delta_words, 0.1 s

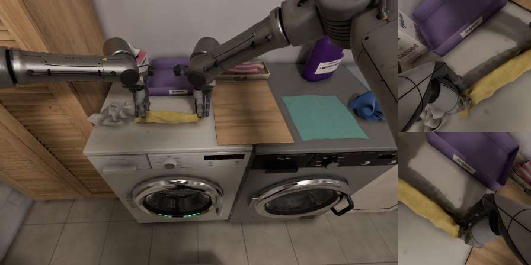R 4 501 525, 0 88 -47, 0 47 88, 0, tips 18 48 132, 25 63 135, 6 59 134, -11 57 131. L -209 501 525, 1 89 -46, 0 -46 -89, 0, tips 18 -47 133, 25 -62 136, 6 -59 135, -11 -54 132. Base. Head 0 49. Camera 548, 0 76 65, 100 0 0

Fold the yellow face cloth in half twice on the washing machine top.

R down 8 near 11 tipaway 1t501512495i498489496m501497499r500500500 L left 1 down 7 near 11 tipaway 1 open 1t501486494i498513495m500504498 B500500500
